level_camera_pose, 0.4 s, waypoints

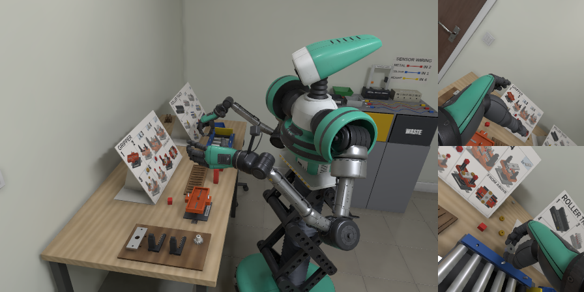R -51 732 1525, -5 100 6, -99 -6 9, 16, tips 15 30 124, 23 58 125, 6 63 125, -10 43 56, -22 42 51. L -27 460 896, -36 10 93, 93 2 36, 96, tips 15 12 123, 21 -106 124, 4 -106 125, -13 -107 122, -28 -104 102. Base. Camera 1686, 1 47 88, 100 -3 0
R487683631495600506401494509016t500500500i500500500m500500500r500500500l500500500 L493615474464510593593502536096t500500500i500500500m500500500r500500500l500500500 B500500500

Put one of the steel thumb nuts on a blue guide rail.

R493686634495600500400495507001t500511497i500496499m500493497r500501500l501499501
